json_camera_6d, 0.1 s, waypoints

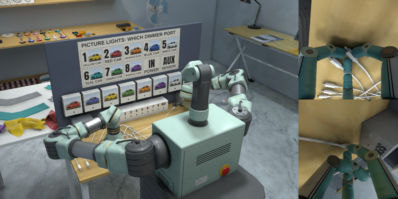R 251 41 1845, 17 35 92, 20 -93 32, 13, tips 0 28 101, 7 3 149, -8 3 149. L -164 279 1437, -1 88 47, -98 -9 17, 13, tips 0 16 132, 12 -7 132, -11 -7 132. Base. Camera 924, 0 -88 -47
{"right": {"position": [0.251, 0.041, 1.845], "rotation": [-0.966, -0.128, 0.226, 0.198, -0.927, 0.320], "gripper": 0.013, "thumb": [0.000, 0.028, 0.101], "index": [0.007, 0.003, 0.149], "middle": [-0.008, 0.003, 0.149]}, "left": {"position": [-0.164, 0.279, 1.437], "rotation": [-0.190, 0.461, -0.867, -0.982, -0.094, 0.165], "gripper": 0.013, "thumb": [0.000, 0.016, 0.132], "index": [0.012, -0.007, 0.132], "middle": [-0.011, -0.007, 0.132]}, "base": [0.000, 0.000, 0.000]}

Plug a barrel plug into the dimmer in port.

{"right": {"position": [0.251, 0.041, 1.845], "rotation": [-0.968, -0.123, 0.220, 0.192, -0.926, 0.325], "gripper": 0.012, "thumb": [0.000, 0.028, 0.099], "index": [0.007, 0.004, 0.148], "middle": [-0.007, 0.002, 0.149]}, "left": {"position": [-0.164, 0.271, 1.433], "rotation": [-0.190, 0.461, -0.867, -0.982, -0.094, 0.166], "gripper": 0.000, "thumb": [0.000, 0.012, 0.130], "index": [0.008, -0.004, 0.129], "middle": [-0.010, -0.005, 0.130]}, "base": [0.000, 0.000, 0.000]}
